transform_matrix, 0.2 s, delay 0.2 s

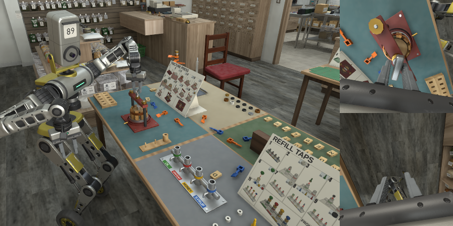R 326 -419 182, 0 0 -100, -62 -79 0, 38. L 375 182 220, -1 6 -100, -100 -9 0, 26. Base. Camera 960 -1083 817, -25 84 -48, 96 29 0
right matrix: 0.785 -0.619 0.001 0.326 -0.619 -0.785 -0.004 -0.419 0.003 0.002 -1.000 0.182; gripper: 0.038
left matrix: 0.088 -0.996 -0.005 0.375 -0.994 -0.088 0.059 0.182 -0.059 0.000 -0.998 0.220; gripper: 0.026
base: 0.000 0.000 0.000

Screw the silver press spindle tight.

left matrix: 0.090 -0.996 -0.003 0.374 -0.996 -0.090 0.002 0.182 -0.003 0.002 -1.000 0.220
